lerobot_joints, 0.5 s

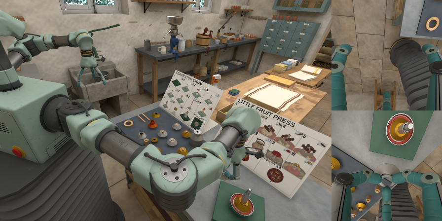R joints 89 115 -82 89 -129 119 -39, 154 -707 1028, 0 1 -100, -89 45 0, 22, tips 0 -19 132, 17 10 132, -17 9 132. L joints 107 25 -90 94 -114 118 -60, 496 90 1125, 0 0 -100, 0 -100 0, 142, tips 0 82 147, 71 -41 147, -71 -41 147. Torso joints 403. Base. Camera -293 -593 1550, 81 22 -55, 28 -96 4
{"right_j1.pos": 88.6, "right_j2.pos": 114.8, "right_j3.pos": -82.3, "right_j4.pos": 89.3, "right_j5.pos": -129.3, "right_j6.pos": 118.8, "right_j7.pos": -39.0, "right_grip.pos": 16, "right_thumb_x.pos": 0.0, "right_thumb_y.pos": -18.5, "right_thumb_z.pos": 132.2, "right_index_x.pos": 16.8, "right_index_y.pos": 9.7, "right_index_z.pos": 132.0, "right_middle_x.pos": -16.8, "right_middle_y.pos": 9.5, "right_middle_z.pos": 131.8, "left_j1.pos": 106.6, "left_j2.pos": 24.5, "left_j3.pos": -89.9, "left_j4.pos": 93.5, "left_j5.pos": -114.3, "left_j6.pos": 118.1, "left_j7.pos": -60.0, "left_grip.pos": 100, "left_thumb_x.pos": 0.0, "left_thumb_y.pos": 82.0, "left_thumb_z.pos": 146.6, "left_index_x.pos": 71.1, "left_index_y.pos": -41.0, "left_index_z.pos": 146.5, "left_middle_x.pos": -71.1, "left_middle_y.pos": -41.0, "left_middle_z.pos": 146.5, "t1.pos": 403.3, "forward.pos": 0.0, "left.pos": 0.0, "turn_left.pos": 0.0}

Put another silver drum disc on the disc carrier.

{"right_j1.pos": 80.9, "right_j2.pos": 108.4, "right_j3.pos": -76.8, "right_j4.pos": 60.0, "right_j5.pos": -129.2, "right_j6.pos": 116.9, "right_j7.pos": -64.2, "right_grip.pos": 5, "right_thumb_x.pos": 0.0, "right_thumb_y.pos": -12.1, "right_thumb_z.pos": 128.0, "right_index_x.pos": 7.4, "right_index_y.pos": 4.2, "right_index_z.pos": 125.8, "right_middle_x.pos": -8.3, "right_middle_y.pos": 4.6, "right_middle_z.pos": 126.2, "left_j1.pos": 106.9, "left_j2.pos": 24.6, "left_j3.pos": -89.9, "left_j4.pos": 93.4, "left_j5.pos": -114.2, "left_j6.pos": 118.3, "left_j7.pos": -60.3, "left_grip.pos": 100, "left_thumb_x.pos": 0.0, "left_thumb_y.pos": 82.0, "left_thumb_z.pos": 146.6, "left_index_x.pos": 71.1, "left_index_y.pos": -41.1, "left_index_z.pos": 146.5, "left_middle_x.pos": -71.1, "left_middle_y.pos": -41.0, "left_middle_z.pos": 146.5, "t1.pos": 400.6, "forward.pos": -0.1, "left.pos": -0.1, "turn_left.pos": 0.0}
